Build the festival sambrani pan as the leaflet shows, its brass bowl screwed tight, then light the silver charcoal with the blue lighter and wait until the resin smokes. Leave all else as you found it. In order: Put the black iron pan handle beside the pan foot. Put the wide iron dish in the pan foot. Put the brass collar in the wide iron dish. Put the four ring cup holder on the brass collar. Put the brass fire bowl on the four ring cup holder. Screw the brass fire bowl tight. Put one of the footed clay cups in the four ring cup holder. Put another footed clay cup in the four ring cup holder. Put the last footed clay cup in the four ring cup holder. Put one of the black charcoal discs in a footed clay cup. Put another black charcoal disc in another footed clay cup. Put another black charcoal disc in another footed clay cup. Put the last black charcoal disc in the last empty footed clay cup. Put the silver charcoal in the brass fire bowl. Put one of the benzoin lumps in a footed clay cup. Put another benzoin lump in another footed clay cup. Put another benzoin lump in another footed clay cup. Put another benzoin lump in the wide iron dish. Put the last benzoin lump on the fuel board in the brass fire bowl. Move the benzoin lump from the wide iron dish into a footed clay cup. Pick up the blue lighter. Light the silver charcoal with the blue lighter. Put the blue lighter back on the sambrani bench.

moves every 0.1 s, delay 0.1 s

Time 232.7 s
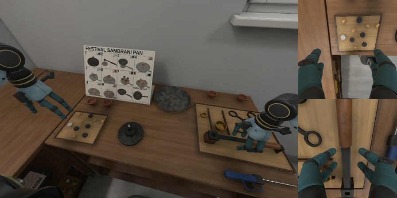C545 R600619306499600500480499402048t519468631i519532631m481532631r481467631e627561236 L405590325499600500598501479112t519566631i519434631m481434631r481566631e379567260 E512545

R527498494
R523499494
R520500495
R514500496
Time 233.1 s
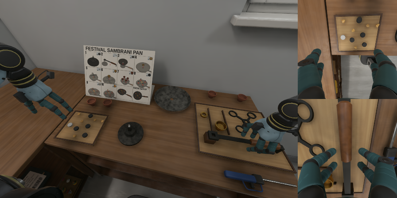C545 R609618305499600500480499402048t519468631i519532631m481532631r481467631e628560231 L405590325499600500598501479112t519566631i519434631m481434631r481566631e378567260 E512545

R510500497
hold
hold
hold
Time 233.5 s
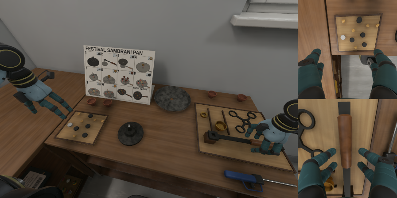C545 R611619304499600499480499402048t519468631i519532631m481532631r481467631e628559230 L405590325499600500598501479112t519566631i519434631m481434631r481566631e378567260 E512545

hold
R504499500
R507499501
R507499501
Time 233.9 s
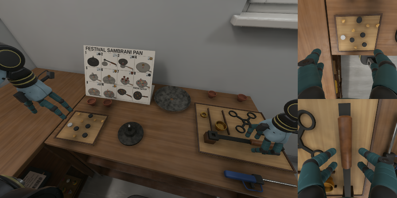C545 R612619304499600499480499402048t519468631i519532631m481532631r481467631e628559230 L405590325499600500598501479112t519566631i519434631m481434631r481566631e378567260 E512545

hold
hold
hold
hold
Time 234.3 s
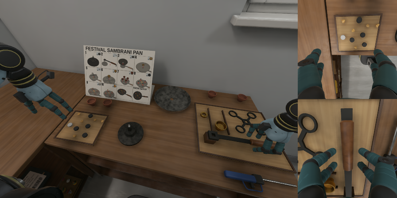C545 R614618305499600499480499402048t519468631i519532631m481532631r481467631e628559230 L405590325499600500598501479112t519566631i519434631m481434631r481566631e378567260 E512545

Rt500505500i500495500m500495500r500505500
hold
Rt500505500r500505500
Rt500505500i500495500m500495500r500505500
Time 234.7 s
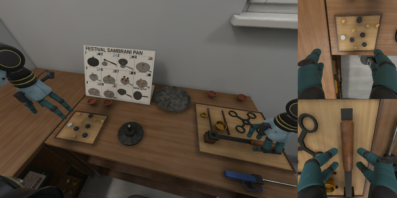C545 R614618305499600499480499402041t519472631i519529631m481529631r481471631e628559230 L405590325499600500598501479112t519566631i519434631m481434631r481566631e378567260 E512545

Rt500505500i500495500m500495500r500505500
Rt500506500i500495500m500495500r500505500
Rt500506500i500495500m500495500r500505500
Rt500506500i500495500m500495500r500505500
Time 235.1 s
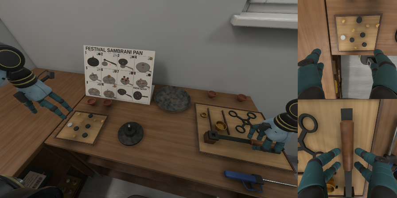C545 R614618305499600499480499402029t519478631i519524631m481524631r481476631e628559230 L405590325499600500598501479112t519566631i519434631m481434631r481566631e378567260 E512545

Rt500506500i500495500m500495500r500505500
Rt500506500i500495500m500495500r500505500
Rt500500499i500501500m500501500r500505500
Rt500500499i500501500m500501500r500505500
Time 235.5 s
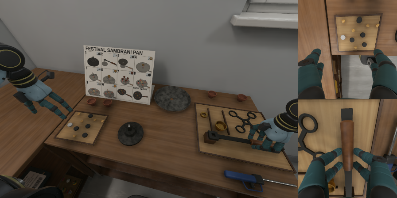C545 R614618305499600499480499402021t519483632i519520631m481520631r481482631e628559230 L405590325499600500598501479112t519566631i519434631m481434631r481566631e378567260 E512545

Rt500507498i500492498m500492498r500507498
Rt500519493i500474489m500474489r500522490
Rt500527487i500461478m500461478r500535479
Rt500529484i500458473m500458473r500538474
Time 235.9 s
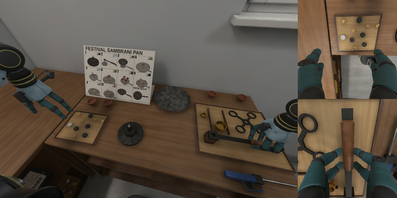C545 R614619305499600499480499402018t519484631i519519631m481519631r481484631e628559230 L405590325499600500598501479112t519566631i519434631m481434631r481566631e378567260 E512545

Rr500538474
hold
hold
hold
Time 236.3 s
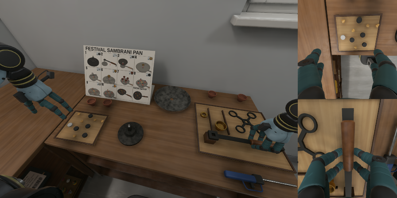C545 R614619305499600499480499402017t519485631i519518631m481519631r481485630e628559230 L405590325499600500598501479112t519566631i519434631m481434631r481566631e378567260 E512545

hold
hold
hold
hold
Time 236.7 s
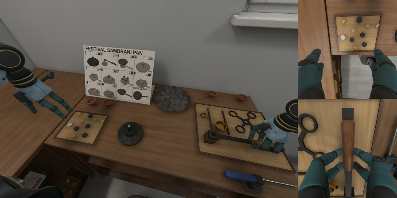C545 R614619305499600499480499402017t519485631i519518631m481519631r481485630e628559230 L405590325499600500598501479112t519566631i519434631m481434631r481566631e378567260 E512545

hold
hold
hold
hold
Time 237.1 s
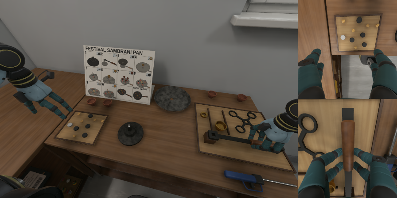C545 R614619305499600499480499402017t519485631i519518631m481519631r481485630e628559230 L405590325499600500598501479112t519566631i519434631m481434631r481566631e378567260 E512545

R499498499
hold
hold
hold
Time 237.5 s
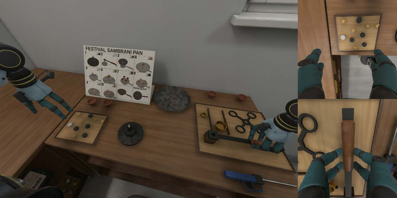C545 R613619305499600499480499402017t519485631i519518631m481519631r481485630e628559230 L405590325499600500598501479112t519566631i519434631m481434631r481566631e378567260 E512545

R500495499
R500491499
R500485499
R500480499
